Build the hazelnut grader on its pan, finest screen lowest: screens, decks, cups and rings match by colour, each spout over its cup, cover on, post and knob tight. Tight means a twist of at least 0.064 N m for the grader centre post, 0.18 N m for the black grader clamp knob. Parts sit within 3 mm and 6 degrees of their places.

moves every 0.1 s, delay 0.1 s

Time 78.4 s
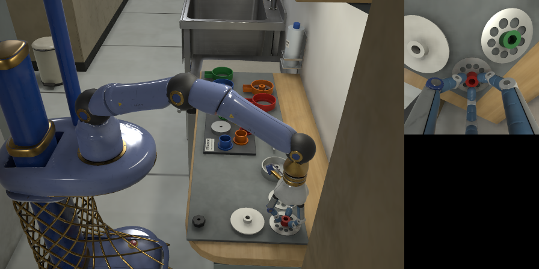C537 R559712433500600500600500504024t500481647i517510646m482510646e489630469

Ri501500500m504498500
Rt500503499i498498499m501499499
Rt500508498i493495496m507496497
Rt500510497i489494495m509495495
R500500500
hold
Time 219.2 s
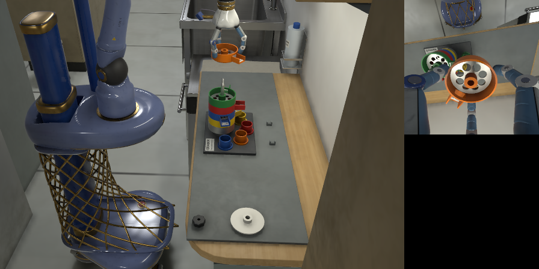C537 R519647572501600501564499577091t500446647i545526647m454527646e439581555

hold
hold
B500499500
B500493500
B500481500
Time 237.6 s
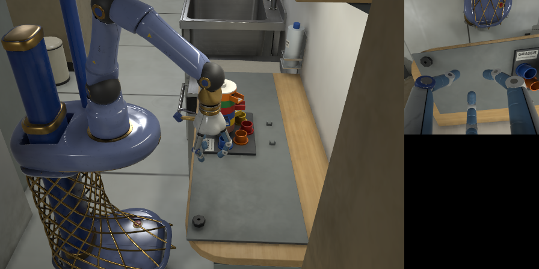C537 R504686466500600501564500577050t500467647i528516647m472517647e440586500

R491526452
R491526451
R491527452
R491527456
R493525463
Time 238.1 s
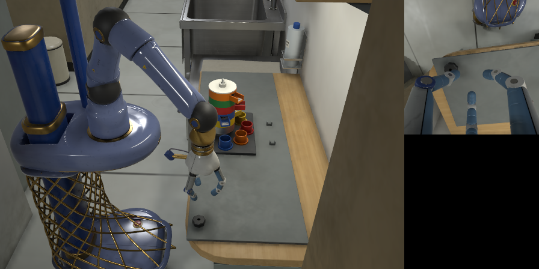C537 R499701442500600501564499577050t500467647i528516647m472517647e444596484

R495521472
R498517480
R499512488
R500506495
R500501499
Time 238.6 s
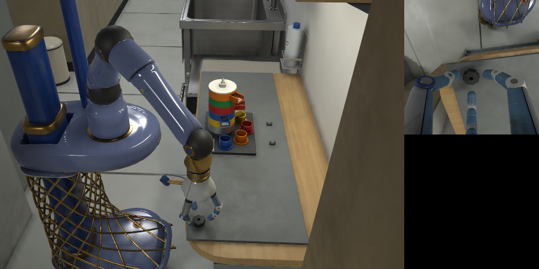C537 R498708432500600500564500577050t500467647i528516647m472517647e445602477

hold
hold
R501505500t500505500i495497500m505497500
R501510500
R500512500t500505500i495497500m505497500
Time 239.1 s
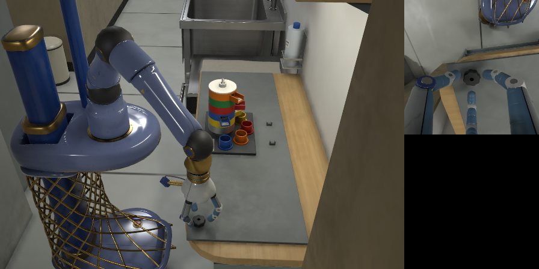C537 R498710432500600500564500577043t500470647i526515647m474515647e446603476

R500510500t500505500i495497499m506497499
R500505500t500505500i495497500m505497500
Rt500505500i495497500m505497500
Rt500501500i499500500m501499500
Rt500505497i493496496m507496496
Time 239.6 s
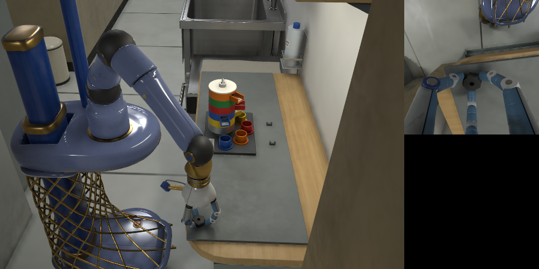C537 R498713432500600500564500577034t500475647i521512648m479512648e446604475

Rt500510496i487493493m514492493
Rt500514494i483490491m517490491
Rt500513495i484491492
hold
Rt500512495
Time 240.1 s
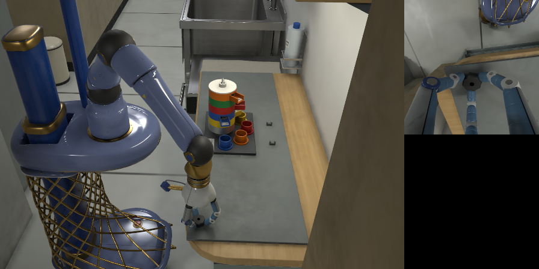C537 R498713432500600500564500577031t500476646i520512646m480511646e446604475

Rm516492492
R500499501
R500493503
R501485506500497500500
R503477513500490500500
R505472522500483500500
R507468533500477500500
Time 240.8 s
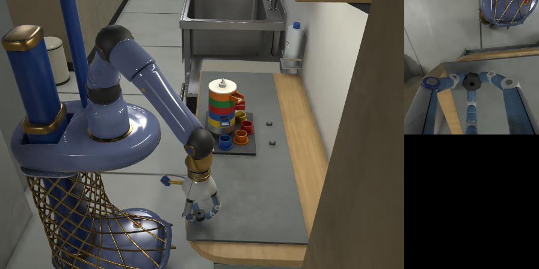C537 R499706436500600500557500582031t500476646i520512646m480511646e444599480

R508467540500474500500
R508469544501472500500
R509470547501471500500
R509472548501471501500
R509473551501471501500
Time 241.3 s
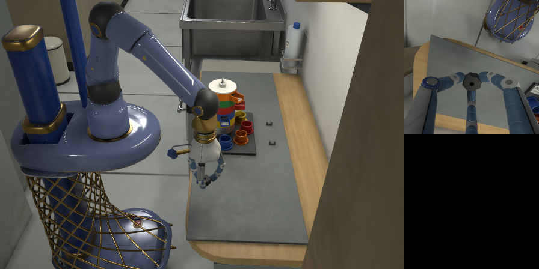C537 R503690458501600499512501599031t500476646i520512646m480511646e439588494

R509474551501471501500
R509474550501471500500
R509474549501471500500
R509475550501471500500e493493520
R509475552501471500500
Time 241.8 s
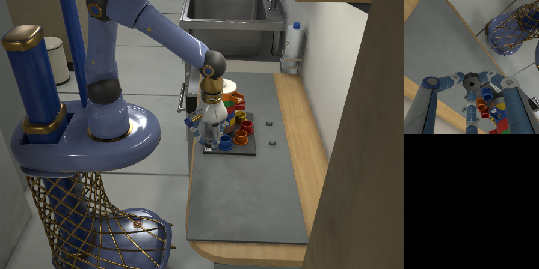C537 R508677484500600499461501592031t500476646i520512646m480511646e435583508

R508475553501471501500
R509475553501471501500
R510476551501471500500
R510476550501471500500
R510475551501471500500
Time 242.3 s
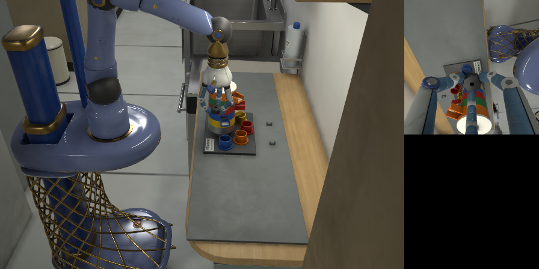C537 R512664511500600499420501560031t500476646i520512646m480511646e433580517

R511476550501471500500
R511478549501472500500i484490492m516493492
R509483543501476501500
R507488535501481500500
R505496526501487500500
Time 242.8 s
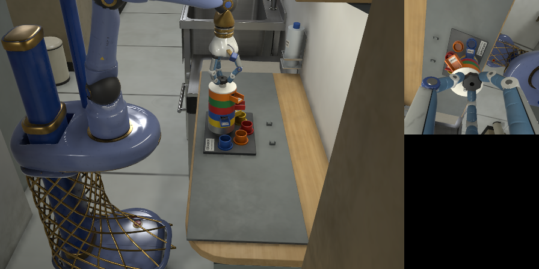C537 R517653535500600500401500517031t500476646i521511646m481512646e439582517

R503502518501493500500
R502503509
hold
hold
hold
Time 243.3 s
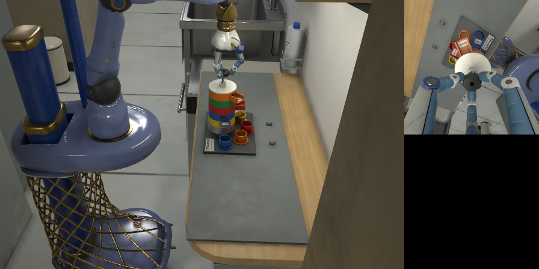C537 R518653542500600500400500507031t500476646i521511646m481512646e441582516

R499503500499500499500e499500498
R497506501
R497507500499500500500
R499507501
R500507501
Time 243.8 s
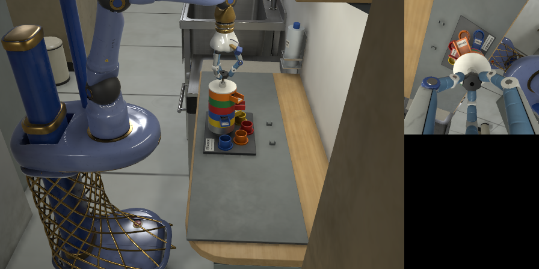C537 R517656542500600499400500507031t500476646i521511646m481512646e441582515

R500507500
R499506499
R499504499
R499502499
Ri483492492m515493493
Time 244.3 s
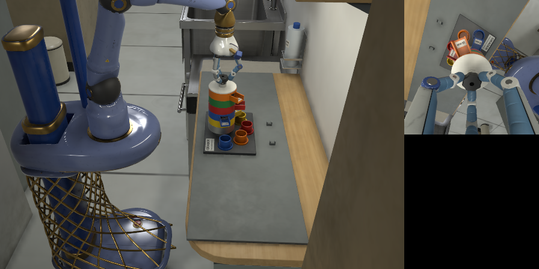C537 R517659542500600499400500507031t500476646i521511646m481512646e441583515

hold
hold
R499501499500509500500t500518492i476488487m522489488
R499501499500522500500t500520490i474487484m525487486
R500501499500539500500i474486484
